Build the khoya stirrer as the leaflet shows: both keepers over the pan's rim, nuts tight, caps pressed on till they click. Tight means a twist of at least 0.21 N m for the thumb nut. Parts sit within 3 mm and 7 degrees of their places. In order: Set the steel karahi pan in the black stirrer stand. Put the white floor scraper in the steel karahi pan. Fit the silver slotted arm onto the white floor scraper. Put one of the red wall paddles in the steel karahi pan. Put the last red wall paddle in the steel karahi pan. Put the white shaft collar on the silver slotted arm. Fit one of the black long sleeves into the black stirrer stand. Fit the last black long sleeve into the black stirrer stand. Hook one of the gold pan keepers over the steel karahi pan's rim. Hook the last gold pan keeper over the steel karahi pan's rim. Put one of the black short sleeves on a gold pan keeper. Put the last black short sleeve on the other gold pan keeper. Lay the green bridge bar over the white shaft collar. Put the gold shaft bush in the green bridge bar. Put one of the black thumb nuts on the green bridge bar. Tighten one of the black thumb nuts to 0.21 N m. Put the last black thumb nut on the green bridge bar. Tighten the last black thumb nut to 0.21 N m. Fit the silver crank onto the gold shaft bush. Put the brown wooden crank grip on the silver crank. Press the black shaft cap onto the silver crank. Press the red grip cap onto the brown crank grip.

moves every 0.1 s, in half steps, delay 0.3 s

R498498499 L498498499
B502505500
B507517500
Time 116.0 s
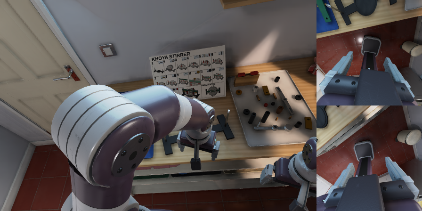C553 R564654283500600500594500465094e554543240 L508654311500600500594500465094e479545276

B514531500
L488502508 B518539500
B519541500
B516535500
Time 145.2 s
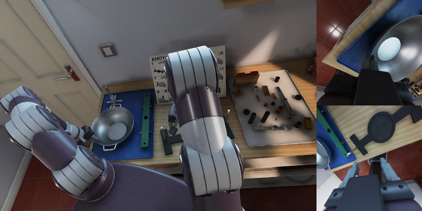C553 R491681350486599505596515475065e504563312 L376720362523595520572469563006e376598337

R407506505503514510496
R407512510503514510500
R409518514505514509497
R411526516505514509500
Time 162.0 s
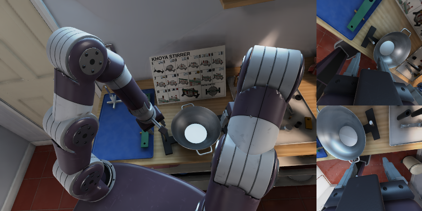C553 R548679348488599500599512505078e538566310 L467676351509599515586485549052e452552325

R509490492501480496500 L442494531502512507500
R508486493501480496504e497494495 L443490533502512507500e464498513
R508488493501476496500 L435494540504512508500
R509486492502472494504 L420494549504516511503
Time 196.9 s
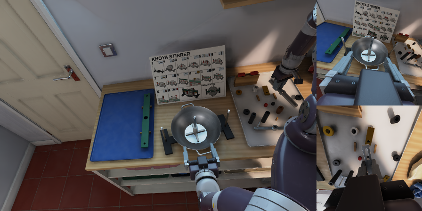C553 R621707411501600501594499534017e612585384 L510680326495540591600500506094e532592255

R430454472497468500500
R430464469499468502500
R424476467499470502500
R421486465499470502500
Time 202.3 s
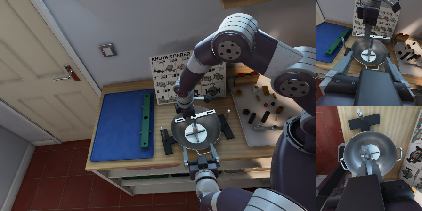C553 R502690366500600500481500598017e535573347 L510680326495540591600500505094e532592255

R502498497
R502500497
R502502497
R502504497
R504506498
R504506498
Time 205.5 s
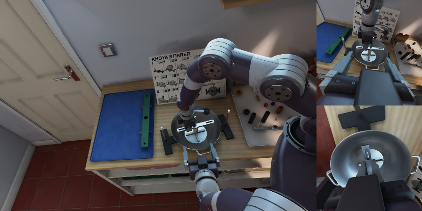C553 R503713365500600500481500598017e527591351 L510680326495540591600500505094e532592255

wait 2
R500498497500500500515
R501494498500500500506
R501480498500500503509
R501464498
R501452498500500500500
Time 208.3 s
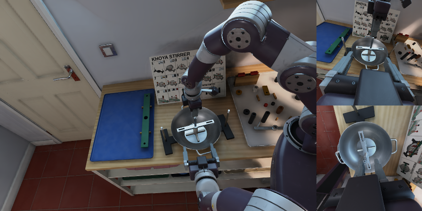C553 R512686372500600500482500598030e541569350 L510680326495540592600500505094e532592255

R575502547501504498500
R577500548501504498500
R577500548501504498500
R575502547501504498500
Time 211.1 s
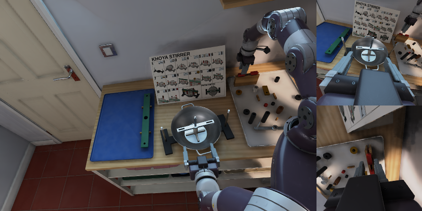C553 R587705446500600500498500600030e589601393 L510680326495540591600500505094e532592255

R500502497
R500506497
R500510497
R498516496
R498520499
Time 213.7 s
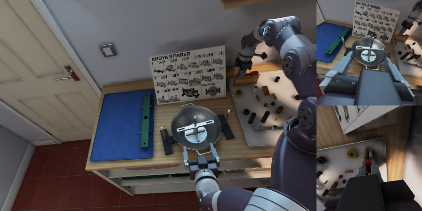C553 R586714446500600500498500600015e588609395 L510680326495540591600500505094e532592255

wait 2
R501492498
R501484498
R500472497
R500462497
R500454497
R501454496
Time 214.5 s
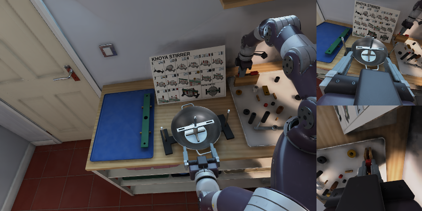C553 R586713446500600500498500600015e588608394 L510680326495540591600500505094e532592255

R502454497
R502456497
R501456498
R500460497
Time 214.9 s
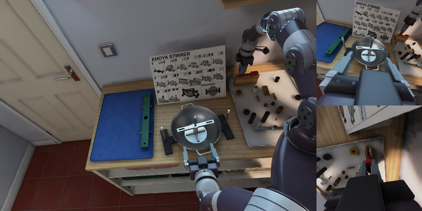C553 R586704446500600500498500600015e588601393 L510680326495540591600500505094e532592255

R501468496
R503476493
R502484484
R499488476
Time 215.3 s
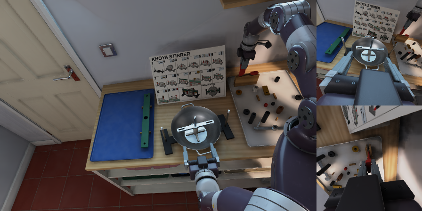C553 R586696446500600500498500600015e588594391 L510680326495540591600500505094e532592255

R492492465
R482494458
R467492451500496500500
R452490444500494500500
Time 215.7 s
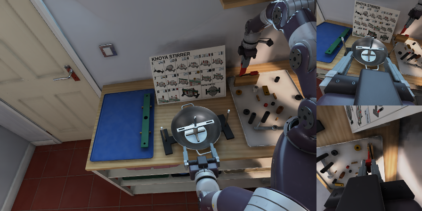C553 R586692444500600500498500600015e588590390 L510680326495540591600500505094e532592255

R442488441498494499500
R438488440498494499500
R435490440499494502500
R435490443499494502500
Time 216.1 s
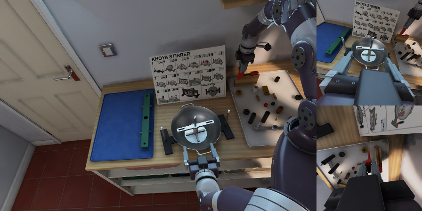C553 R579691434500600501495499600015e584582386 L510680326495540591600500505094e532592255

R436488439499492502500
R436486439499492502500
R434488442499494502500
R429490448500494500500
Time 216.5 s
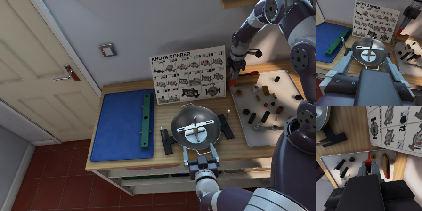C553 R566689422501600501491499600015e575576380 L510680326495540591600500505094e532592255

R424492454
R420494456499496502500
R421496458
R423496459499496502500
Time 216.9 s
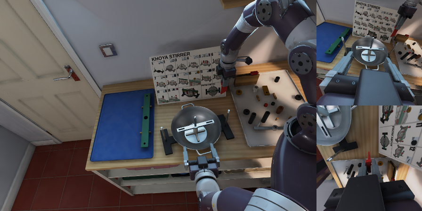C553 R551687410501600501486499599015e566572373 L510680326495540591600500506094e532592255

R421498458
R423498459499496502500
R426496464
R431494471
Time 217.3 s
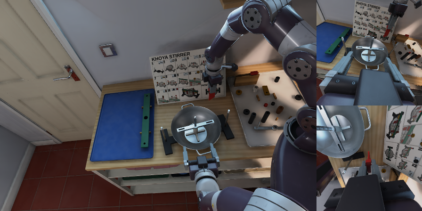C553 R534686401501600501484500599015e556572367 L510680326495540591600500506094e532592255

R449496477500498500500
R467496484
R487496490
R497496495
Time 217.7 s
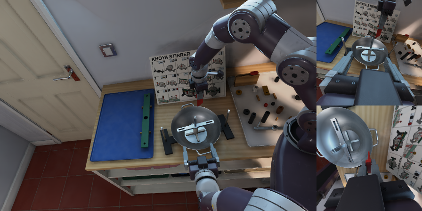C553 R518686394501600500482500598015e547574362 L510680326495540591600500506094e532592255

hold
R501498498
hold
hold
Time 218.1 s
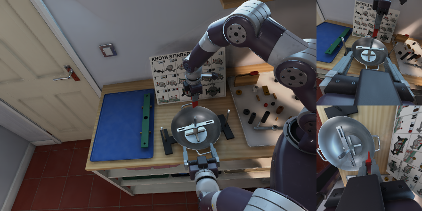C553 R514686392501600500481500598015e545574361 L510680326495540591600500505094e532592255

hold
R504498498
hold
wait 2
R503496493
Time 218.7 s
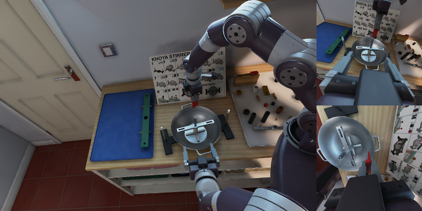C553 R514686392501600500481500598015e545574361 L510680326495540591600500505094e532592255

R508498486
R515498478
R522498472
R529498464
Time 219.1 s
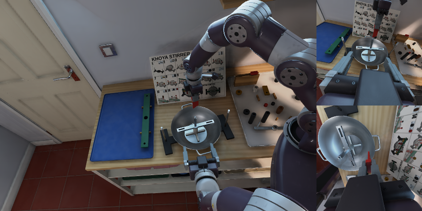C553 R514686391501600500481500598015e545574361 L510680326495540591600500505094e532592255

R532498457
R532498454
R532498454
R532500454
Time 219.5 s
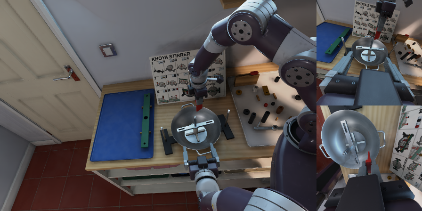C553 R519686385500600500481500598015e547571358 L510680326495540591600500505094e532592255

R531500458
R527500466
R522502472499500502500
R516506480
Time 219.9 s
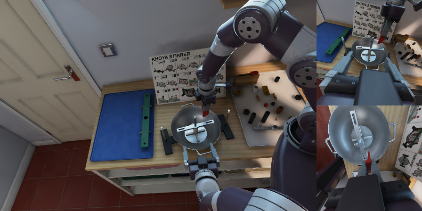C553 R526686376500600501481500598015e549567354 L510680326495540591600500505094e532592255

R509506489
R505504494
R502502497
hold
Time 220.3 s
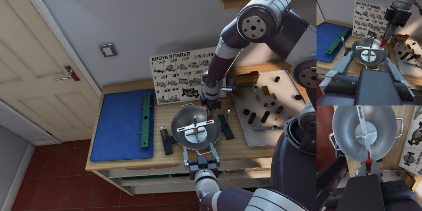C553 R530688371500600500481500598015e550566353 L510680326495540591600500505094e532592255

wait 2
R501498498
R500500500
R498504499
R498506499
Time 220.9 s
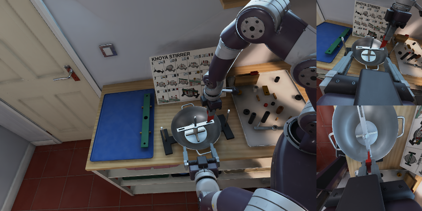C553 R530688371500600500481500598015e550566353 L510680326495540591600500505094e532592255

R500506497
R501508496
R501510496
R501510498
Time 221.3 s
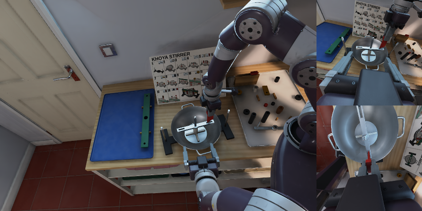C553 R529690371500600500481500598015e549567353 L510680326495540591600500505094e532592255

R501508498
R501508498
R501508496
R501506496
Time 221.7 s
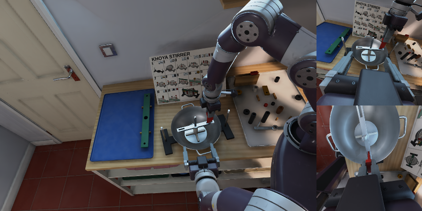C553 R529692371500600500481500598015e548569354 L510680326495540591600500505094e532592255

R501504496
hold
R501500498
hold
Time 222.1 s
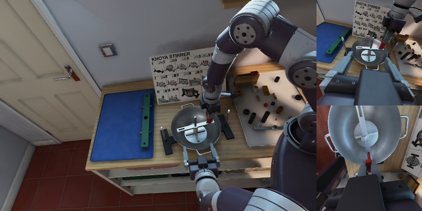C553 R529694371500600500481500598015e547571355 L510680326495540591600500505094e532592255

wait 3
R500498497
R500500497
R500502497
R500504497
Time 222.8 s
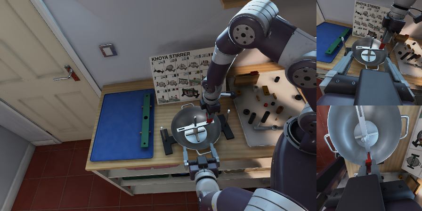C553 R529695371500600500481500598015e547571355 L510680326495540591600500505094e532592255

R500506497
R501510498
R502512497
R502516497
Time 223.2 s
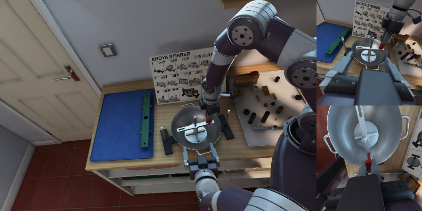C553 R529696371500600500481500598015e546572355 L510680326495540591600500505094e532592255

R500520497
R500524497
R498524499
R501526498
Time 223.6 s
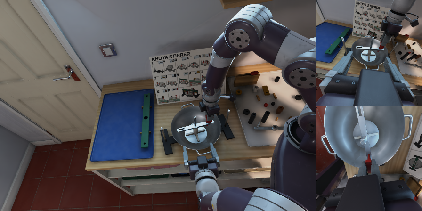C553 R529699371500600500481500598015e545575357 L510680326495540591600500505094e532592255

R502526497
R502522497
R501518498
R501514498
